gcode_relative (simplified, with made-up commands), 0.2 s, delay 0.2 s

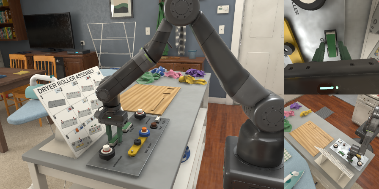R 597 85 29, 0 0 -100, 100 1 0, 35. Base. Camera 196 755 484, 36 -88 -33, -93 -36 -4

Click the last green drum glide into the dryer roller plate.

G91 G1 X-7.2 Y-4.1 Z45.4 A0.0 B-0.1 C-3.0 S74.9
